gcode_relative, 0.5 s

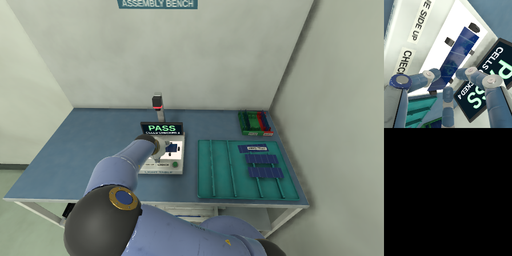R 511 300 96, 57 0 -82, 82 -1 57, 28, tips 0 -22 147, 19 11 147, -19 11 147. Base. Head 0 46. Camera 21 151 737, 70 0 -72, 0 -100 0

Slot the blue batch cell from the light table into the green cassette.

G91 G1 X11.1 Y15.2 Z-13.6 A-12.0 B-0.7 C-8.5 S33.7
M100 (thumb) 0.0 -3.0 0.0
M100 (index) 2.9 1.0 0.0
M100 (middle) -3.3 2.4 0.1
